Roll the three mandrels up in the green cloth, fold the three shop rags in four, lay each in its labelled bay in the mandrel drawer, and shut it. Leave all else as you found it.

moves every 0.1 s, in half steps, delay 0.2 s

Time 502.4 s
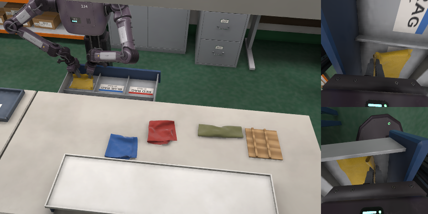C546 R366856667529596504511493599005e273761680 L384856665473596509490507401005e463767613

R503498508 L501500506
R503498508500500500503 L501500508500500500505
R503498508 L501498508
R503498506500500500504 L501498506500500500504
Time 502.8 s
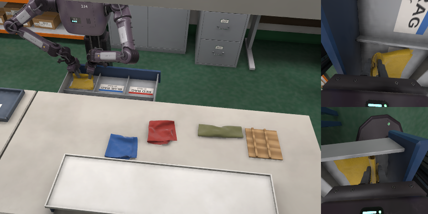C546 R366856668528596504511493599023e273761680 L384856666473596509490507401023e462768613

R503500506 L501498506
R503500506 L503500506
R503500508 L503500506
L503500506
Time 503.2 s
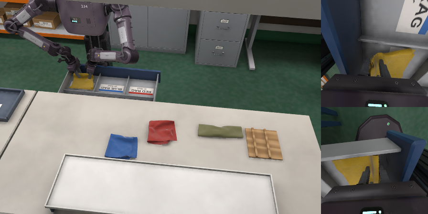C546 R366856669528596504511493599027e273761681 L384856668474596509490507401027e462768613

R500498504
hold
hold
R502500500
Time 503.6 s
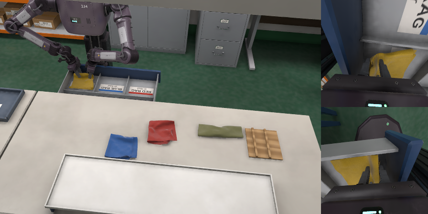C546 R366856670528596504511493599027e273761681 L384856668474596510490507401027e462768614

L502498502
R502492500 L502492502
R502482500 L502482500
R502472500 L502472496
R500464498 L501464494e505488491
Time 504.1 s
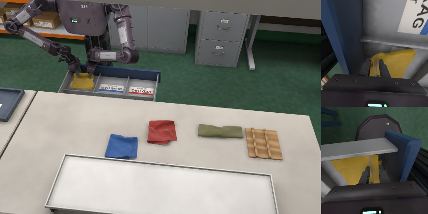C546 R366855670528596504511493599027e273761681 L384855668474596510490507401027e463768613

R501464494 L503464492e503488490
R501466486500498500497 L503466486498500500497e505488491
R499468468498498500500 L501468468e509482487
R497468450496500500493 L498468446496500500493e512474483
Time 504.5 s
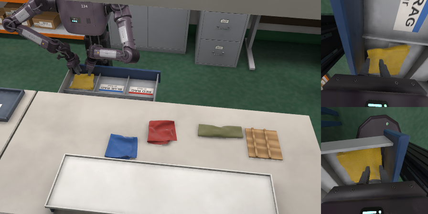C546 R366846668528596504510493599027e271758680 L385846666473596509490506401027e464766612

R498468440494500501500 L500470438494500501500e512470481
R499470434494500501490 L499470436494500501497e512468479
R499474432494500501500 L501472434494500501500e516466480
R499474432494500501496 L505472433494500501496e518464484
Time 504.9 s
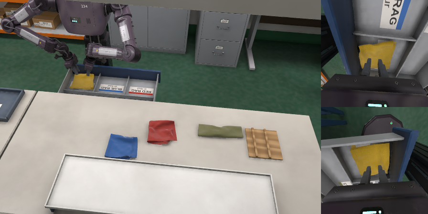C546 R366840657528596501510496599017e272759675 L384840654473596506490503401017e467759608

R501466432490500503500 L507466431490500501500
R501458432486500503497 L507458431484500502497
R501452430480500502500 L507452433480500502500
R501446430478500502500 L505448433478500502500
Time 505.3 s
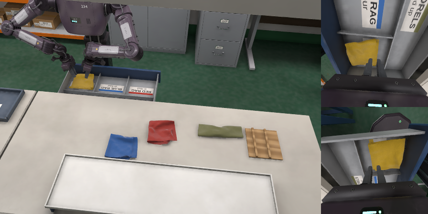C546 R365832639527596493510504599009e274761667 L385832637472596498490495401009e471751604

R501444432478500502500 L507446431476500502500
R501446434478500502500 L509446431478500502500e513454487
R502458445482500502500e507494467 L508456443482500502500e511460491
R502468462486500501503 L506468459486500501503
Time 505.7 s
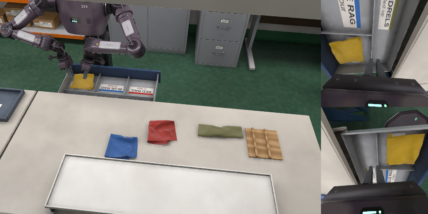C546 R365821625526594479510519598009e275761660 L386821623470594484490480403009e474742601

R502482480492500501503 L502482480492500501503
R502494496498500500503 L500494496498500500503
R500498502500500502495 L500500504500500500503
L500500504500500500503
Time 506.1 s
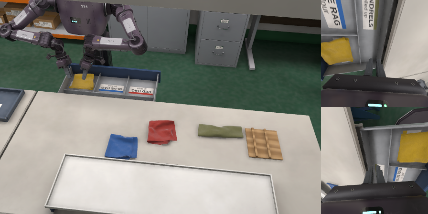C546 R365816618525592471510527596012e276759657 L387816615469592477490472404009e476739601

L502500502500500500495
hold
hold
hold
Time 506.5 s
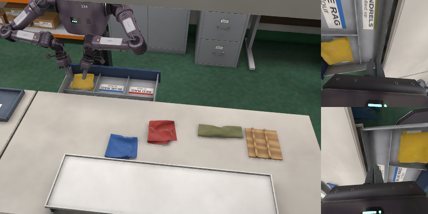C546 R365816618525593471509527596004e277760656 L387816615470592477490472404005e476739601

B500503500
L500498502 B500512500
B500524500
B500536501
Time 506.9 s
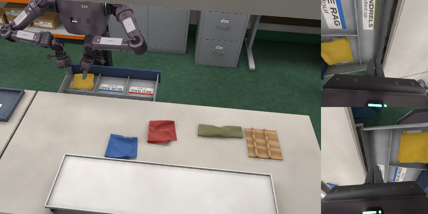C546 R366816618525592471510527596004e279760656 L388816615470592477490472404005e478739601

B500546501
B500554501
B500559501
B500561501
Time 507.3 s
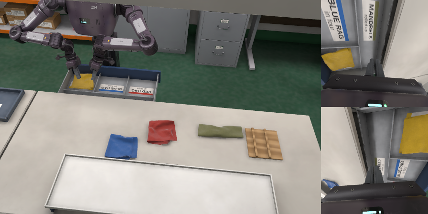C546 R387816616525593471509527596004e298760653 L409816613470592477490472404005e498739599

B500559501
B500555501
B501550501
B501541500
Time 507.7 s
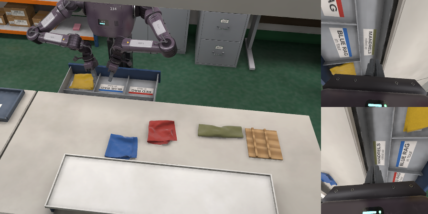C546 R413816613525593472509527596004e324760651 L435816611470592476490472404005e523739597

B500530500
B499517500
hold
hold
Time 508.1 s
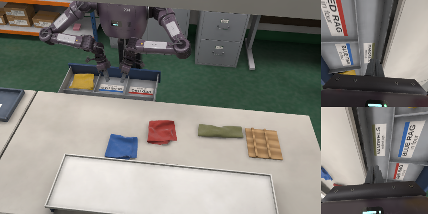C546 R428816611524593472509527596004e338760649 L450816609469592477490472404005e537739595

hold
hold
hold
hold
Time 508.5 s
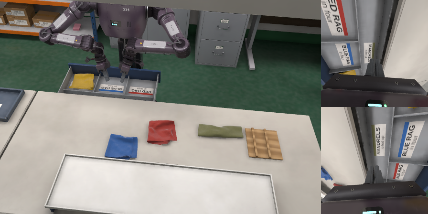C546 R426816612525593472509527596004e338760649 L448816609470592476490472404005e537739595

hold
hold
R504494482498500500500e506494479 L504496482498500500500
R512490455494500501500e512490459 L510492457494500501500
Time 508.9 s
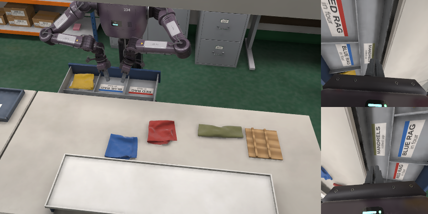C546 R427816611525593471509527596004e338760649 L449816609470592476490472404005e537739595

R521490430492502501500e519488444 L515488430492500501500
R526488413490502501500e526488437 L519486410490502501500
R527484405490502501500e531494443 L521484404490502501500
R525484405490502501500e534500453 L519480404490502501500
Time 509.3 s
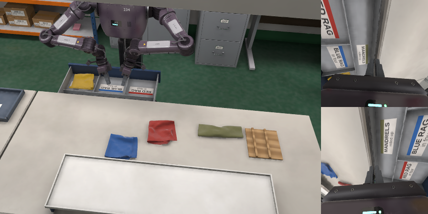C546 R431814597524591466510532594004e342757638 L452814595469591472490467406005e545735598

R525484409488502501500e534502459 L519480404488502501500
R523486409488502501500 L519484406488500501500
R519490408490502501500 L517492408492500501500
R515496406492502499500 L515500406492500503500
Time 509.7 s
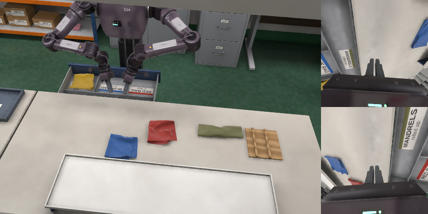C546 R436811576523588459511540591004e350757628 L456810573468588465489460409005e551730601

R515502404492500499500 L515504402492500503500
R515502404492500501500e537504470 L514504400494502501500e489494491
R515500404492502501500 L512500400492502501500e483492486
R515500404492502501500 L515498404492500501500
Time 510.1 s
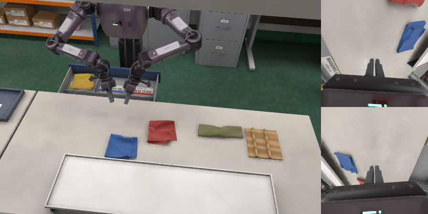C546 R440811554522586454511545589004e357758621 L459811551467586461489456411005e551729601

R515502402492500501500 L515500406492500501500
R513504404494500501500 L513502406492500501500
R515504404492502501500 L511504406494500501500
R515502406492502501500 L511504406494500501500e455502476
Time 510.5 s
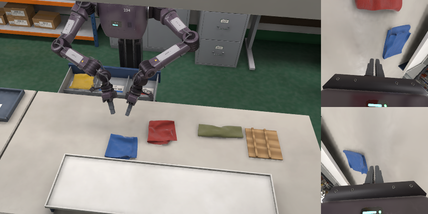C546 R443812529521584450511549586004e368755613 L463812526467583456489450414005e546730598

R512508418494500501500 L508508415494500501500
R507514431494500501500 L507512427494500501500
R505520443 L505520443
R502524454 L502522456
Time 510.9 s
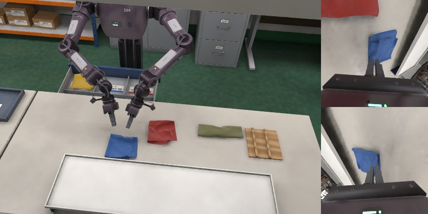C546 R446814512520582447511552585004e380751607 L465814509466582454488447416005e537731593

R498528462 L499526464
R497528468 L499526468
R498524478 L498526478
R499522490 L499522486
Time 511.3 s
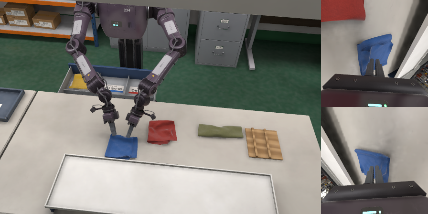C546 R446821502520582446511553584004e392749604 L465820499466582453488447416005e528735591

R498518498 L499518494
R498516502 L500516498
R498516504 L500516502
R496518504 L500516504
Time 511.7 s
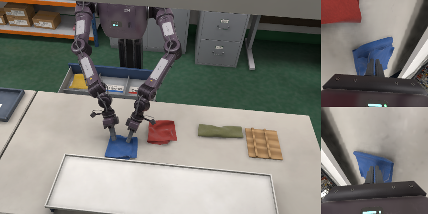C546 R447826500520582446511553584004e398749604 L465825497466581453489447416005e523738590

R498512504 L500514504
R499506506 L498508504
R497504508 L498504504
hold
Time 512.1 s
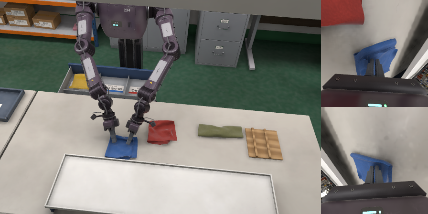C546 R447828500520581446511553584004e401749604 L465828497466581453489447416005e522740591

hold
hold
R497504510 L499504506
R495504515 L497504510
R490504521 L492504521
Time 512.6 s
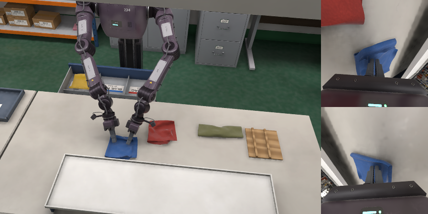C546 R447828500520581445511553584003e401749604 L465828497466581453489446416004e522740591

R485504532 L487506533
R480506540 L484504542
R476506545 L482504546
R475506549 L479506548e510498503
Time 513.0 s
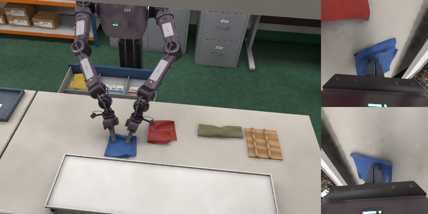C546 R445828505520581445512554584003e390753606 L463828502466581452489446416004e526740592

R475506551504498500500 L477506550
R475506553 L477506552504500500500
R475506553 L477508552
R473506553 L477508552
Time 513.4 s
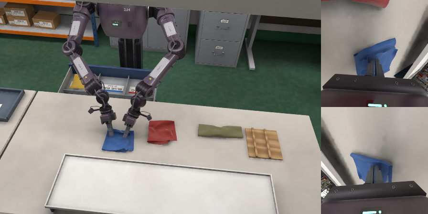C546 R440828513521581446511553584003e377756611 L459828511466581452489446416004e531739593

R473506553e454506521 L477508552
R475506551 L479508552
R473504549 L479508552
R473504551 L479508552504498500500e498502500
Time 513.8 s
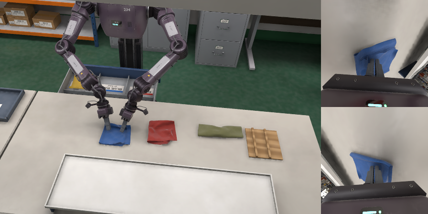C546 R435828524521582446511553584003e366758616 L453828521466581453489447416004e534740594

R473504553504500500500 L479508552
R473504551 L477506552
R475504551502498500500 L475506553
R477506550 L477506552
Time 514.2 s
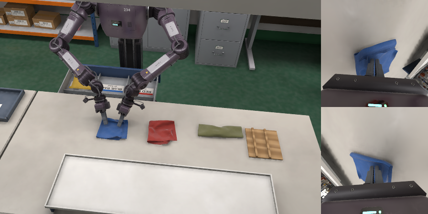C546 R429828535521582447511552585003e357759623 L448828532466582453490448415004e535740595

R477506552 L477506554
R475506553 L479506552
R475506551 L479506552504500498500
R475506549 L477506554
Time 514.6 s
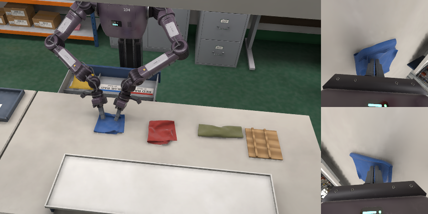C546 R425828544522582447511552585003e349758630 L443828541466582453490448415004e535742595

R475506549504498502500 L477506552e488506497
R475504553 L479506552502500500500e486506497
R477504554 L479506550
R477504554 L479506552
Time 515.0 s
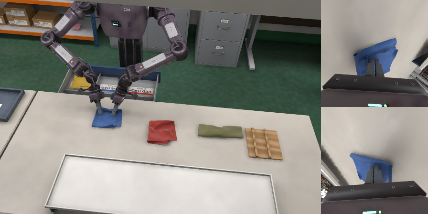C546 R419828556522583448510551585003e342756637 L438828553467583454490449415004e533743595

R477504552502500500500 L477506554502500500500
R479504552 L477506554
R481504552 L481506552
R483504548 L485508548502498500500
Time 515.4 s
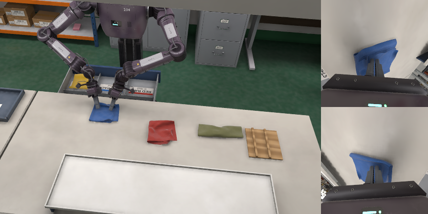C546 R415828566522583448510551586004e336753645 L433828564467583454490449415004e530746595

R484504544504498502500 L486508544504498500500e482510498
R488506539e485484515 L490508541
R492506539 L494508539504500498500
R492504541504500500500 L496508541
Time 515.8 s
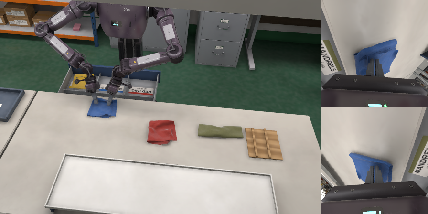C546 R411828575523583450509550586003e332750650 L429828572467583455491450414003e527748595

R492504541 L496508541504500500500
R492506539 L498508540504500500500
R492506539504498502500 L498506538
R495506533 L497506530504500500500
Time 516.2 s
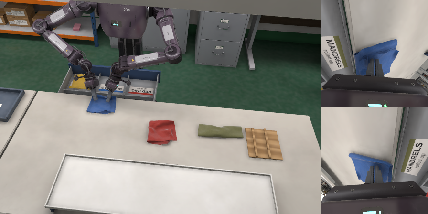C546 R410828583523584451510549587003e329747655 L428828580468584456491451413003e526751596

R499506526 L498506522
R498506516502500500500 L499506514
hold
hold
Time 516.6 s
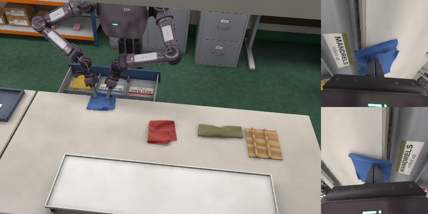C546 R409828587523584452509548587003e328745657 L427828584468584457491452413004e525753597

hold
R501498506 L502498504
R501490506 L502488504
R501478506498500500500 L503478506498500500500
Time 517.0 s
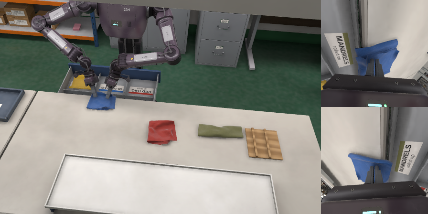C546 R409828588523585452509547588004e327745658 L427828585468585457491452412005e525753597

R503470508494500501511 L503470508494500501510
R505472514486500501500 L501470514486500501500
R506478522478500502524 L502476520478500502523e491488493
R505482528472500503500 L503482528472500503500
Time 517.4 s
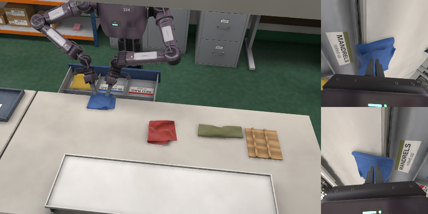C546 R409823590523581446509553584016e326743660 L427822587467581451491446416005e525753597

R503484532470500503517 L503484530470500503536
R501486532468500503500e505522534 L505486532470500503500
R501486532468502503510 L505486532470500503540
R499494530470502505500 L503492530470500503540
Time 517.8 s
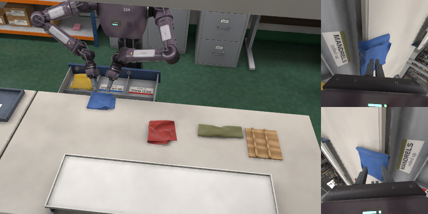C546 R410819595522570432508569572041e325743668 L427819592466569437493431428010e519747593

R500502524470500505504 L503502528472500503530
R502518520476500504500 L504518520480500502500
R506532516484502502503 L505534514488500501505
R507542511490502501500 L505544510490500501500
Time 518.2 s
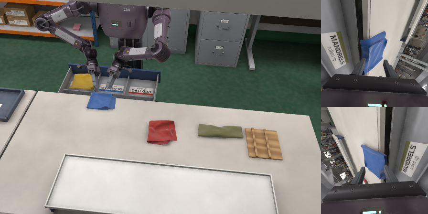C546 R409821601520554418506583556058e328751672 L428821598465554424494417444058e503742590

R505544510490500501500 L505546510490500501500
R503534508492500501500 L503538508492500501500
R503524506494500501500 L501526506494500501500
R502514504 L502514504
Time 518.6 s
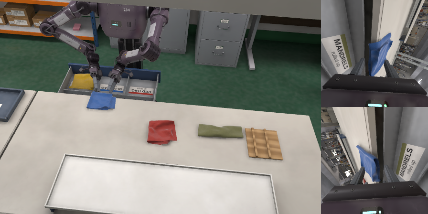C546 R410830603519549415505586551058e333759673 L428830600464548420495413450058e492744592

R502504502500500500505 L502504504500500500505
R502500502
hold
L502500502
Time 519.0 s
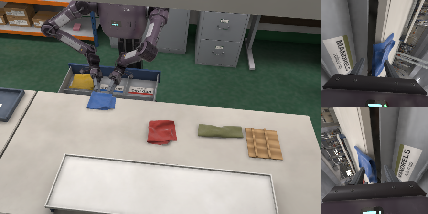C546 R410831603519548415506586550058e334760673 L428831600464548420495413451058e490745593

R502498502500500500497 L502500502500500500505
L502500502500500500497
hold
R502498502498500500507
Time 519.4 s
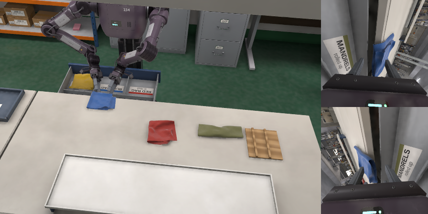C546 R410831603519548415506586550063e334760673 L428831600464548420495413450063e490745593

hold
hold
R491502493500500500512 L509502491500500500512
R484504481 L514504479
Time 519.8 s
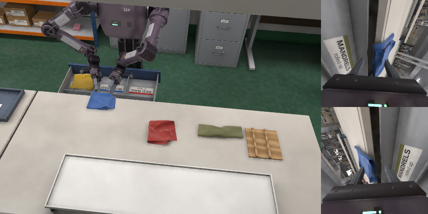C546 R410831603519548414506587549060e334760673 L428831600464548420495413450060e490745593

R487502473 L507502473
R493500473 L501500472
R497498472 L499498472
R499498470 L499498472
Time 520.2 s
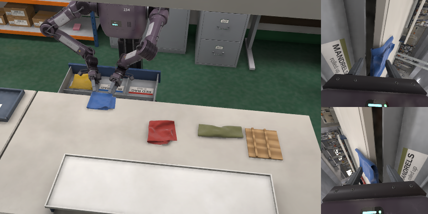C546 R407832598519548414506587550072e333759671 L430832594464548420494413450072e490741592

R499498472500500500503 L499498474
R500496478500500502489 L498498478500500500489
R501496488 L499496486
R504494496500500500478 L500494496500500500478
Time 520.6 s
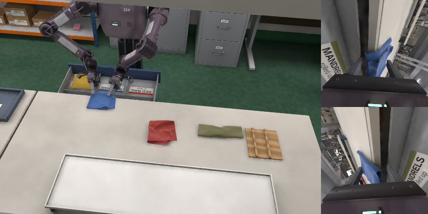C546 R406832591519548414505587550072e333759669 L429832588464548420495413450072e490738591

R503492506 L503490506
R503488514500500500482 L503486512500500500481
R504488518 L504486516
R502488516500500500493 L504488518500500500493
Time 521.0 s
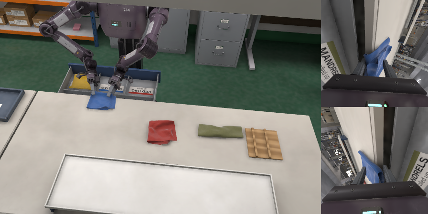C546 R407830592519548414505587550042e332758670 L429830589464548420494413450042e491737591

R501488514 L504488516
R503490510500500500493 L503490510498500500492
R502494500 L502494502
R501494494500500500492 L502496496500500502492
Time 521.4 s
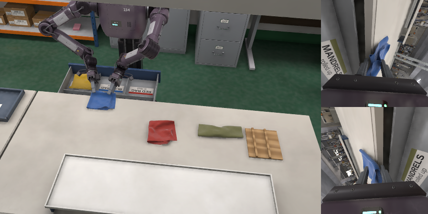C546 R407828594519548414506586550028e331757671 L429828591464548420494413451028e493738590

R501496492 L501496492
R501498492500500500492 L501500494500500500492
R502502496 L502504498
R502504502500500500496 L502506502500500500493
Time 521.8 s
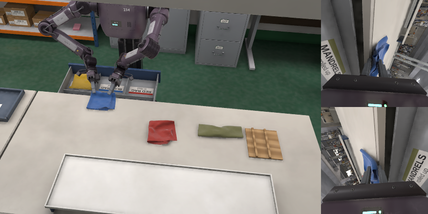C546 R406828592519548415506586550012e331756670 L429828590464548420495413450015e493737590

R503506506 L500506504
R503506508 L500506504
R503506508 L502506504
R503506506e503502492 L503506506
